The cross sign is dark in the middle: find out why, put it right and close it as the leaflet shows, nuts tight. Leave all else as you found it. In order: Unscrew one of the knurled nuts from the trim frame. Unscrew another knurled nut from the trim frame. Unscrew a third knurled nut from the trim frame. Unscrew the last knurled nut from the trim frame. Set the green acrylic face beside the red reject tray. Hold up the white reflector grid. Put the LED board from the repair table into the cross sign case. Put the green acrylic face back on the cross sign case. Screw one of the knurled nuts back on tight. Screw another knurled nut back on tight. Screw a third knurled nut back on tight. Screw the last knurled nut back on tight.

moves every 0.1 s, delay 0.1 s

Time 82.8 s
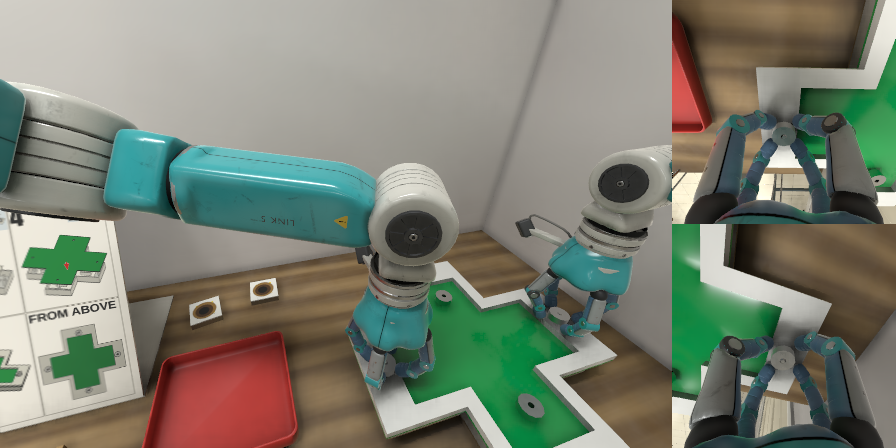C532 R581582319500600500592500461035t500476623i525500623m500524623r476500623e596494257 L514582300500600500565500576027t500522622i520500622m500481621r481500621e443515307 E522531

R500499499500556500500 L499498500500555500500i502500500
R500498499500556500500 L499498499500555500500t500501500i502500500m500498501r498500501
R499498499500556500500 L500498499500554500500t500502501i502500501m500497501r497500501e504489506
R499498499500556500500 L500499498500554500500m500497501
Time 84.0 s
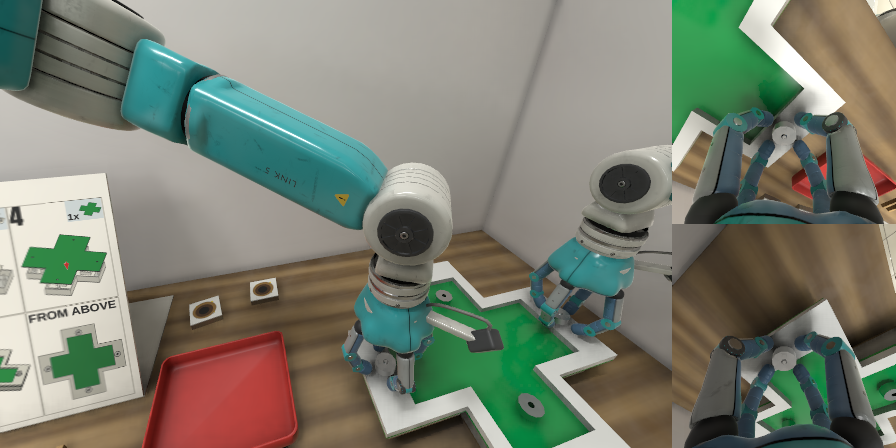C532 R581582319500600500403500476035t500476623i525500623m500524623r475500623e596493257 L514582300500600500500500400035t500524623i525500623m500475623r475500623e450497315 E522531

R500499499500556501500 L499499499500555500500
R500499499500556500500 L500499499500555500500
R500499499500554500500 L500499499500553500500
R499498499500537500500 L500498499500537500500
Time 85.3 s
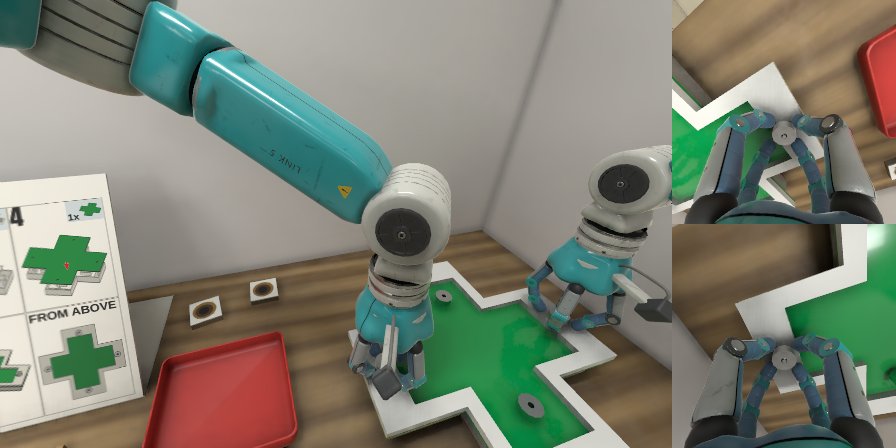C532 R581582319500600500432500573028t500479623i521500623m500521623r481500623e596493257 L514582300500600500414500449027t500519623i521500623m500479623r480500623e452492316 E522531

R499498499500499500500t500504500i496500500m500496500 Li496500500m500505500
R500498499500497500500t500500501i499500500m500499500r501500500 L500499499500497500500t500497499i497500499m500503499r503500499
R500498499500482500500t500504498i493500497m500493497r507500497 L500499499500481500500t500493496i492500495m500508496r508500495
R500498499500462500500t500509495i486500493m500486493r514500492 L500499499500462500500t500491495i488500494m500511494r512500494
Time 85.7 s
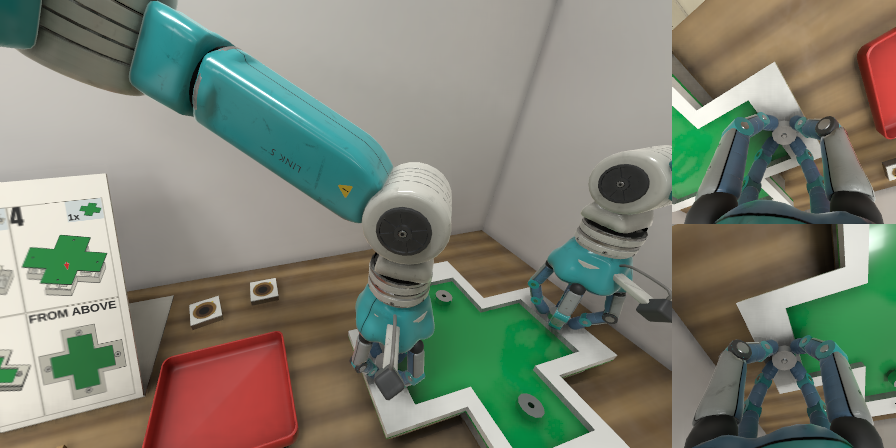C532 R581582319500600500428500569023t500482623i519500623m500518623r482500623e596493257 L514582300500600500417500445022t500518624i517500623m500482623r482500623e452493316 E522531

R500499499500450500500t500513493i482500490m500481490r519500489 L500498500500451500500t500491495r512500494
R500498499500448500500m500483491r518500490 L500498500501448500500
R500498499501448500500r517500491 L500498499501447500500
R500498499501447500500 L500498499500447500500e492514497
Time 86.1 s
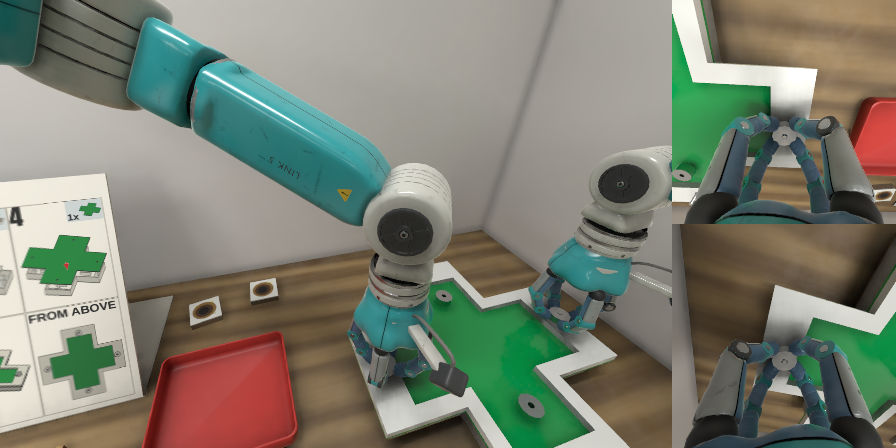C532 R581582319500600500400500505019t500484622i517500622m500517622r484500622e596493257 L514582300500600500473500404020t500517623i516500622m500483622r483500622e450497315 E522531

R500498499500447499500t500509495i486500493m500485492r515500492 L499498500500447499500
R500498499500447499500t500507497i489500496m500489495r511500495 L499498500500447500500
R500498499500447500500 L499498499500448500500
R500498499501448500500i489500495 L500498499501448500500
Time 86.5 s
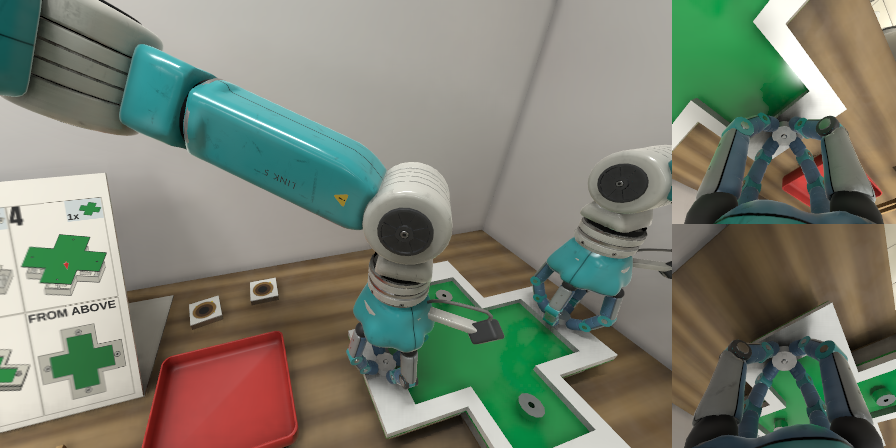C532 R581582319500600500426500433020t500484622i517500622m500517622r484500622e596494257 L514582300500600499549500413020t500517623i516500622m500483622r483500622e447502313 E522531

R500498499501448500500t500508496i488500494m500488494r513500494 L499498499500447500500
R500498499500447500500 L499498499500447500500
R500498499500447499500 L499498499500447500500
R500498499501447500500i487500494m500487494r514500493 L499498499500448500500
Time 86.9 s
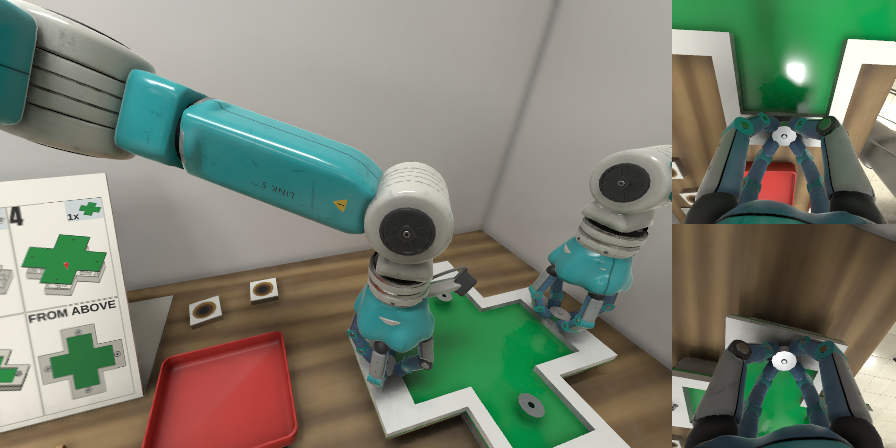C532 R581582319500600500494500400020t500484622i517500622m500517622r484500622e596494257 L514582300500600500596500472020t500517623i516500622m500483622r483500622e445507311 E522531

R500498499501447500500t500507497i489500495m500489495r512500494 L500498499500448500500t500491496i488500494m500511495r512500494
R500498499500447500500t500508496i488500494m500488494r513500493 L500498499501447500500i489501495m500510495
R500498499500447500500t500509495i487500493m500486493r515500492 L499498499501447500500
R500498499501448500500t500511494i485500492m500484492r517500491 L499498500500447500500
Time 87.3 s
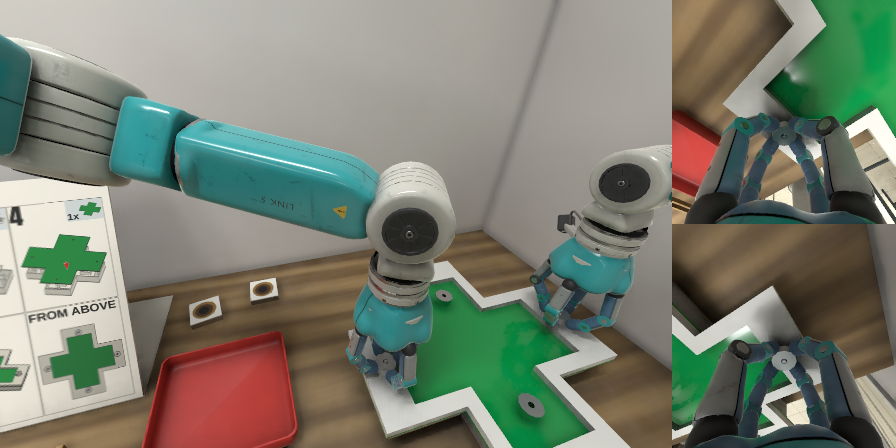C532 R581581319500600500567500425020t500484622i517500622m500517622r484500622e596494257 L514582300500600500588500548019t500516623i516500622m500483622r483500622e443513308 E522531

R501498499501448500500t500507497i489500495m499489495r512500495 L500499500500447500500e496518488
R500498499500447500500t500508496i489500494m499488494r513500494 L500499500500447500500
R500498500500447499500t500509495i487500493m499486493r515500492 L499498500500448500500
R500499500501448500500i487500494m499487494r514500493 L499499500501448500500
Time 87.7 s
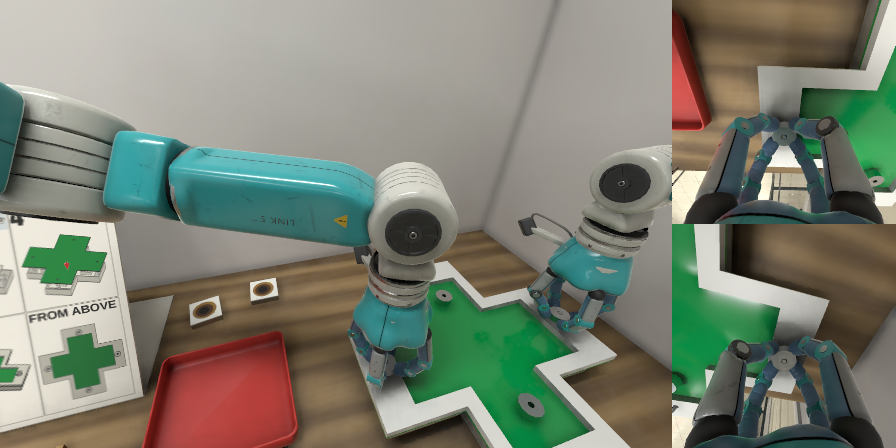C532 R581582319500600500600500493020t500483622i517500622m500516622r484500622e596494257 L514582300500600499528501596019t500516623i516500622m500483622r483500622e442521303 E522531

R500498499501447500500t500508496i488500494m499488494r513500493 L499499500501447500500
R500498500500447500500t500509495i487500493m499486493r514500492 L499499500500447500500t500491495i488501494m499513494r514501493
R500499500500447500500t500509496i487500494m499487494r513500494 L499499500500448500500t500489495i486501493m499515493r516501492
R500498500500448500500i486500493m499487493r514500493 L499499500500448500500t500488494i484501491m499516491r517501491
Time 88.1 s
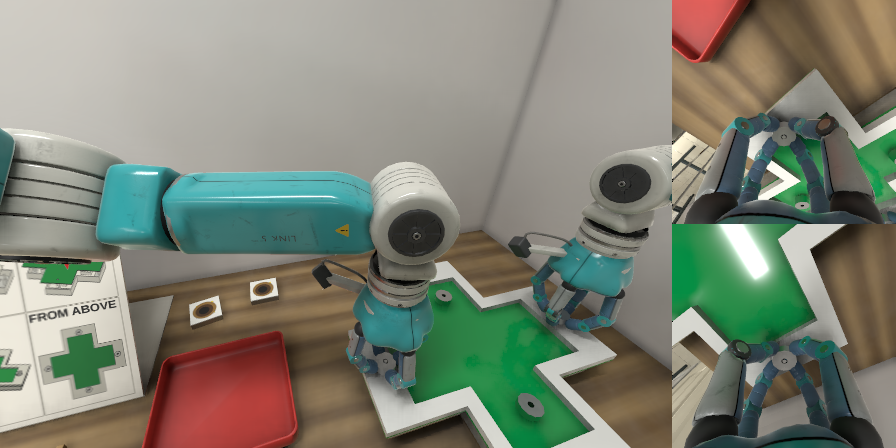C532 R581582319500600500576500565020t500483622i517500622m500516622r484500622e596495256 L514582300500600500453500588019t500516622i516500622m500483622r483500622e441527297 E522531

R500498499501448500500t500511495i485500492m499485492r516500492 L499499500500447500500
R500498499501449500500t500509495i486500493m499486493r514500493 L499499500501448500500t500490495i486501493m499514493r515501492
R500499500500464499500t500507497i489499495m499489495r511499495 L499499500501465500500t500489494i485500492m499515492r516500491
R500499500500485499500m499489495 L499499500500486500500i484500491m499516491r517500491
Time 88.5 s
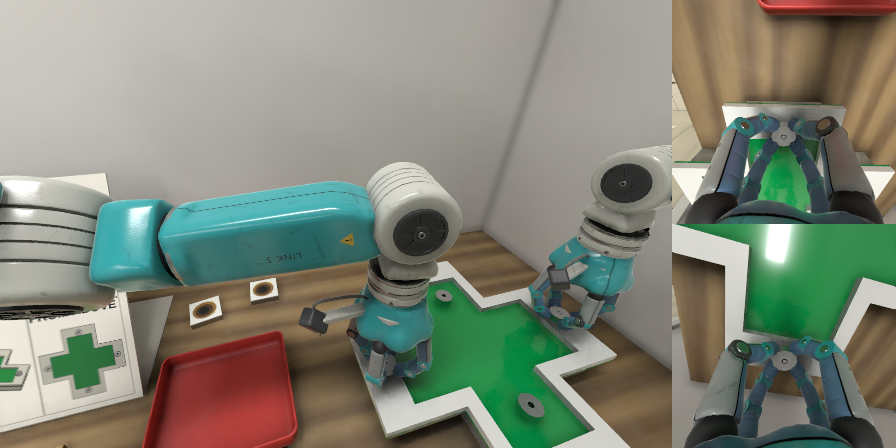C532 R581581319499600500512500599020t500484622i517500622m500516622r484500622e596495256 L514582300500600500406500533019t500516622i516500622m500483622r483500622e442533291 E522531

R500498499500497500500m499489495 L499499501500497500500
Ri489499495m499489495r511499495
Ri489499495m499489495r511499495 L500499499500500500500
Rm499489494
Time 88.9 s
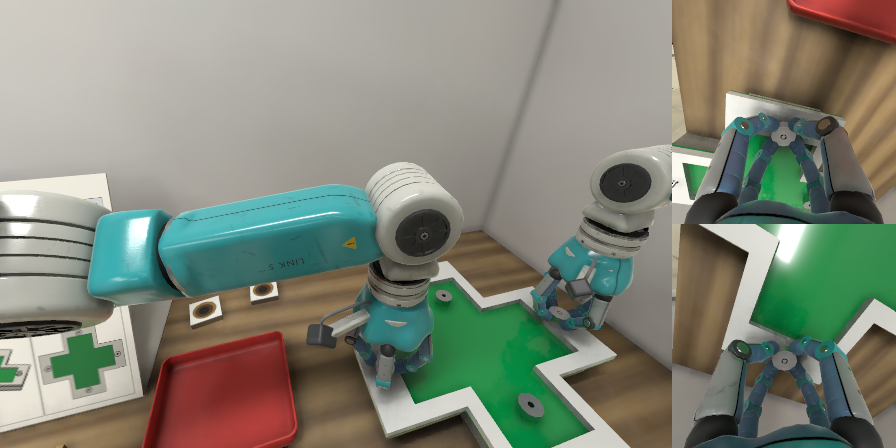C532 R581581319500600500505500600020t500483622i517500622m500517622r484500622e596495256 L514582300500600500404500526019t500516622i516500622m500483622r484500622e442533290 E522531

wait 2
Ri489499495m499489495r511499495 Li485500492m499515493r516500492
Rt500503499i495500498m500495498r505500498 L499499500500501500500t500495498i493500497m500507497r508500497
R500498500500504500500t500499500i501500500m500500501r499500500 L499498500500505500500t500501500i500500501m500500501r500500501
R499498500500523500500t500498500i502500500m500501500r498500500 L500499500501523500500t500502500i501500500m500499500r499500500
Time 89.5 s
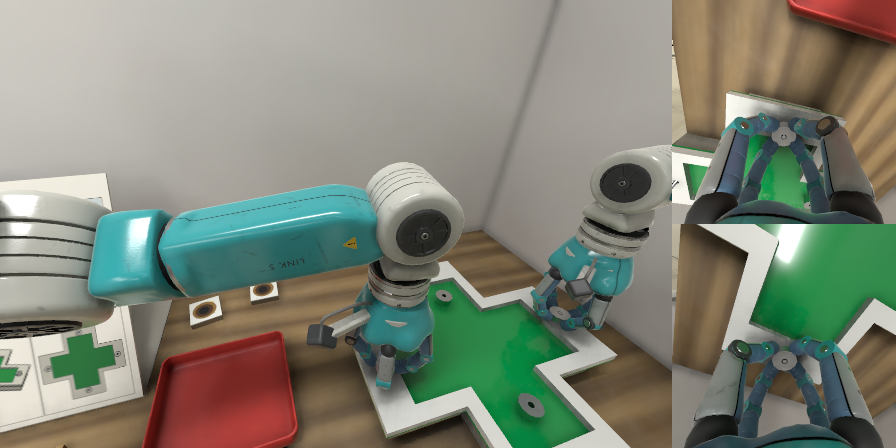C532 R581581319500600500506500600021t500483623i518500622m500517622r484500622e596495256 L514582300500600499404500528020t500516623i516500622m500483622r483500622e442533291 E522531

R499499500500542500500t500497500i502500500m500503500r497500500 L500499500501542500500t500503500i502500500m500498500r497500500
R499499499500551500500t500497500i503500500m500504500r496500500 L500499499500551500500t500504500i503500499m500497499r496500499
R500499499500553500500t500496500i505500500m500505500r495500500 L500498499500553500500t500505500i505500500m500494500r495500500
R500498499500553500500t500496500m500504500r495500500 L500498499500553500500t500505500i506500500m500493500
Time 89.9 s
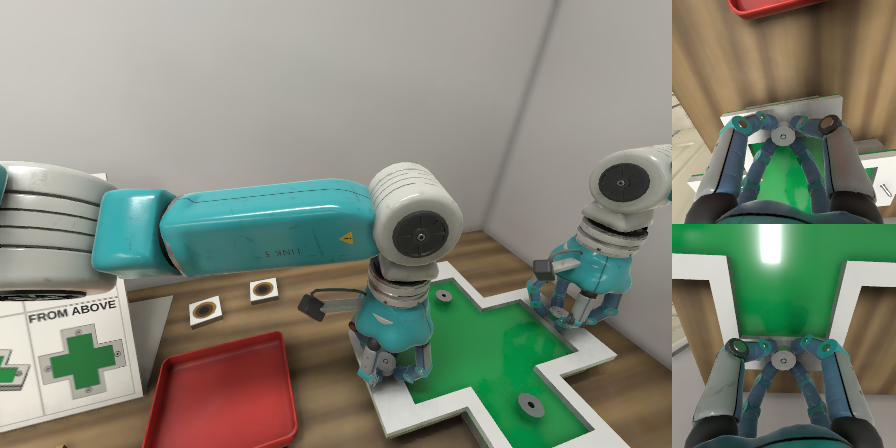C532 R581581319500600500562500578028t500479623i521500623m500520623r480500623e596495256 L514582300500600500437500578027t500520623i520500622m500480622r480500622e441527298 E522531

R499498499500553500500m500503500 L500498499500553500500i504500501m500496501r497500501
R499498499500553500500i502500501 L500498499500553501500m500499501r498500501
R500499499500553501500 L500498499500553501500
R500499499500553501500 L500499499499553500500r499500500
